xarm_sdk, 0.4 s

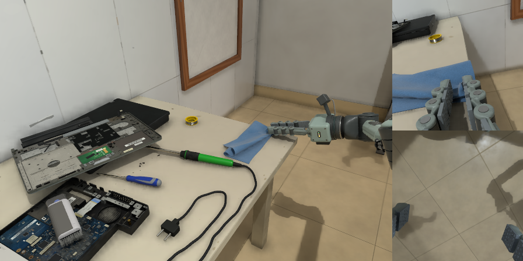R 548 90 189, 0 0 -100, 0 100 0, 116. L 547 561 23, 66 70 -28, 73 -68 0, 16. Camera -154 906 465, 85 -12 -50, -17 -98 -5
right.set_servo_cartesian([548.2, 89.9, 188.9, 180.0, 0.0, -180.0])
right.set_gripper_position(850)
left.set_servo_cartesian([546.8, 561.3, 22.5, -179.7, -74.0, 46.6])
left.set_gripper_position(117)

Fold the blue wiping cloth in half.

right.set_servo_cartesian([548.2, 90.0, 188.9, 180.0, 0.0, -180.0])
left.set_servo_cartesian([530.5, 544.5, 30.9, -179.8, -73.9, 46.6])
